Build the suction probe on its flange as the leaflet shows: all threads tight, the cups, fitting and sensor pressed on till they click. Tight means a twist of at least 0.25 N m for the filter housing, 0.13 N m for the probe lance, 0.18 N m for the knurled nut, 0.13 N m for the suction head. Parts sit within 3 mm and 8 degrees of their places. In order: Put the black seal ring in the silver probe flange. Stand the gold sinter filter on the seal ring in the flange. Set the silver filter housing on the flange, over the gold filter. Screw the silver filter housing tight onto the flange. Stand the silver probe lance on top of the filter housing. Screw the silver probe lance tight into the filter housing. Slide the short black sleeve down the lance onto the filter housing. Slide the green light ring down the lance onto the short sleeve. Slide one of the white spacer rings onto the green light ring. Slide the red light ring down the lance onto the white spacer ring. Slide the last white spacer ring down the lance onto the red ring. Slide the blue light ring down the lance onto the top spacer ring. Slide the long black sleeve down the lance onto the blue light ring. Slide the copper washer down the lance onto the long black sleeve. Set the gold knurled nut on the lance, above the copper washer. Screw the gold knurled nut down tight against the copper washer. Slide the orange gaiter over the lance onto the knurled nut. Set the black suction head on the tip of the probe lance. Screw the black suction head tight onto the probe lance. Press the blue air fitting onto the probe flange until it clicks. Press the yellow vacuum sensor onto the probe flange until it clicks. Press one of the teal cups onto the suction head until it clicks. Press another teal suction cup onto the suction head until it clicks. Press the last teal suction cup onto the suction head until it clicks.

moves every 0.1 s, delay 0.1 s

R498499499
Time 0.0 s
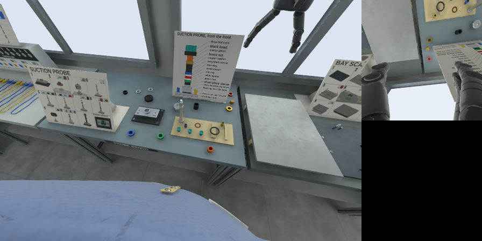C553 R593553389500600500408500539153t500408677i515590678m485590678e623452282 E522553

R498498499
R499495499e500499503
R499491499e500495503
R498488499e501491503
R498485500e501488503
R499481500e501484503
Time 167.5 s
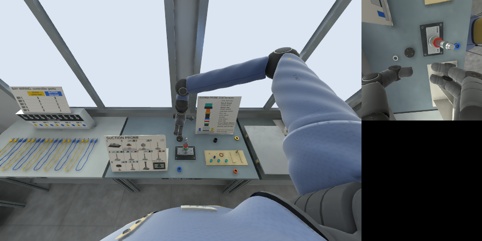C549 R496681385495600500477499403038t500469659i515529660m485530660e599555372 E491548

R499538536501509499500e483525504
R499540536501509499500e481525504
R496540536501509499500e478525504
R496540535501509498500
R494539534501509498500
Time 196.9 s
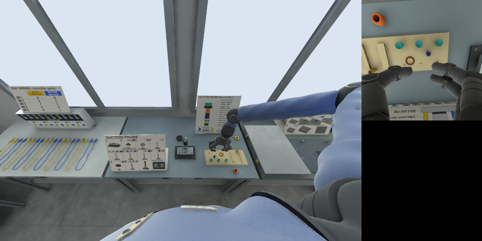C549 R573716361500600499402500519039t500469659i515530660m485530661e657568332 E491548

R520515496501514500500
R514511497501507500500
R507505498
hold
hold
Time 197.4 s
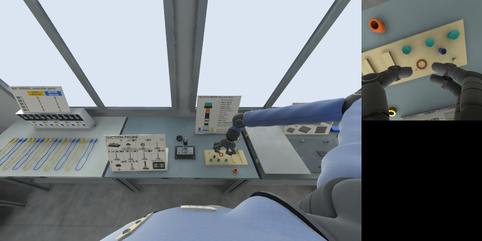C549 R582723360499600500407500537039t500469659i515530660m485530661e662571326 E491548

hold
hold
R500507499e497502503
R500515499500500499500
R500520500
R500520500t500503500i500497500m500497500
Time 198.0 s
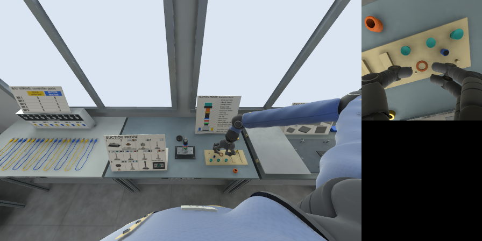C549 R582727360500600499407500536039t500469659i515530660m485530661e660572327 E491548

R500515499t500504499i500498499m500498499
R500509498t500502500i500497500m500498500
R499503499t500502499i500499499m500499499
Rt500503499i500498499m500497499
Rt500505498i500497498m500496498
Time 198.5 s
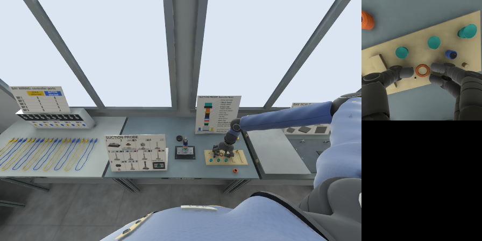C549 R582733360500600499407500536034t500472658i515528660m485528660e658576329 E491548

Rt500499500i500499500m500499500
Rt500497501i500500501m500501501
R499500499
R499501499i500501501
R499502499
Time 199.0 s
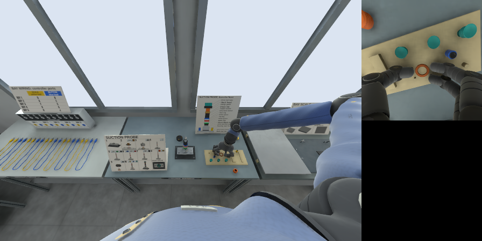C549 R582734360500600500407500536033t500472658i515527660m485526660e658577329 E491548

R500502499
R499498499
R500498499m500501501
hold
hold
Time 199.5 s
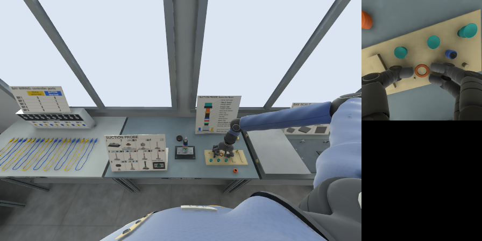C549 R582734360500600500407500536034t500471658i515527660m485527660e658577329 E491548

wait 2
Rt500503500i500498500m500498500
R500499498t500505500i500495500m500495500
R500499498501501500500
Rt500504500i500495500m500495500
Ri500495500m500495500
Rt500502500i500495500m500495500
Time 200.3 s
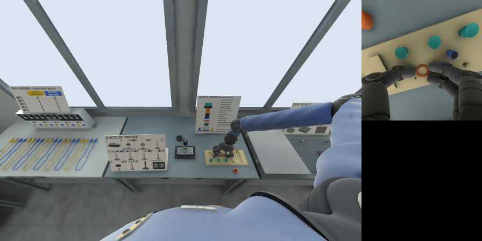C549 R583734360500600500407500537024t500476658i515522660m485522660e659577328 E491548

Rt500498500i500499500m500499500
Rt500501499i500499499m500499499
R499499499t500502498m500499498
R499498499i500499499
R499492499t500505497i500497498m500497498
R498484499500499500500t500506497i500495498m500495498
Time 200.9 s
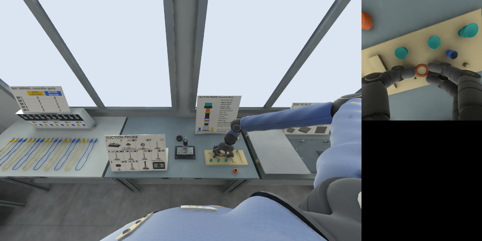C549 R582734360500600500407500537023t500476658i515521660m485521660e659577328 E491548

R491477500500495500500
R482473503500489500500t500507498i500494498m500493498
R472468504500481500500
R464464504500474500500t500507497e484485521
R460460504500469499500e480481526
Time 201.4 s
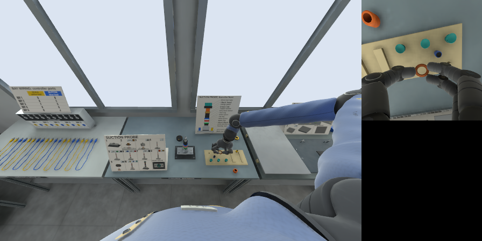C549 R576723361499600501403499522023t500476659i515520660m485520660e658573330 E491548

R459457504500468499500e478481526
R460457502500468499500e479481524
R461456501499468499500e477478525
R461456501499468499500e476476525
R461456501499468500500
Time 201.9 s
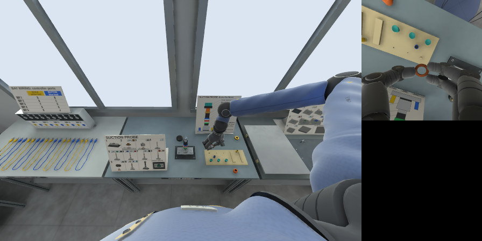C549 R555701363500600501406500466022t500476659i515520660m485520660e647562343 E491548

R460457501500468500500
R460457500500468500500
R459458501500468499500e468474523
R457459501500468499500e463472524
R455463502499469499500e462475523
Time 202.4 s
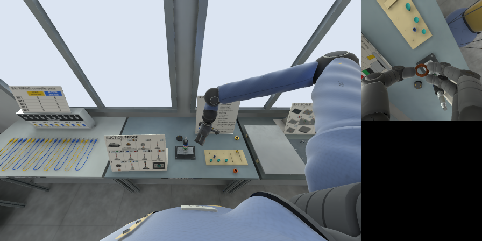C549 R535679364499600501442500419022t500476659i515520660m485520660e632549355 E491548

R455466502499470500500e464478519
R458474502500473500500e465483517
R462481503500477500500e467487515
R469489503500484500500
R477498502500492500500
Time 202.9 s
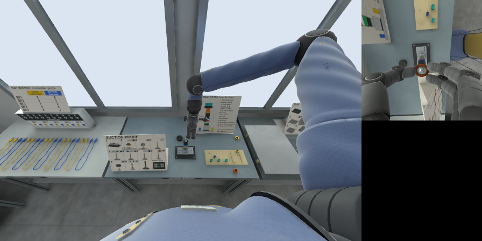C549 R513664366500600500489500401022t500476659i515520660m485520660e612537366 E491548

R488500500500497500500
R495500500
R499499499
hold
hold
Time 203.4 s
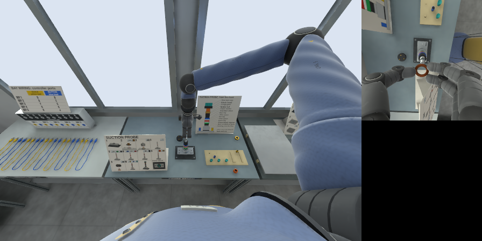C549 R507664367500600500497500400022t500476659i515520660m485520660e606537369 E491548

hold
R499509498501500501500
R499519497
R499525496501500501500
R499526497501500501500
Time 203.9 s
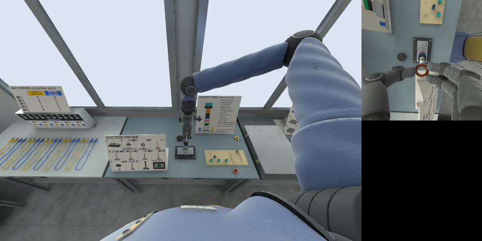C549 R507668367499600501497501400022t500476659i515520660m485520660e607540369 E491548

R499527498e500518501
R499528498
R499526498501500500500
R500526498
R499519499
